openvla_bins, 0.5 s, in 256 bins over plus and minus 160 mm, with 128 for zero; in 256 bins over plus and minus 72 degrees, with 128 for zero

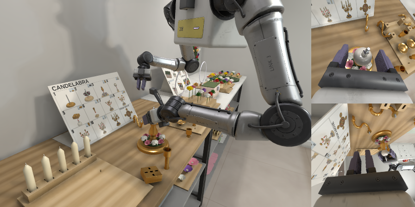R -83 -91 1034, -12 96 -25, 98 8 -17, 15. L -8 64 806, -42 25 87, 87 -15 47, 72. Base. Camera 473, 2 -94 -34

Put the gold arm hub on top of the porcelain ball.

128 128 128 128 128 128 40 148 129 90 120 129 125 185 128 128 128
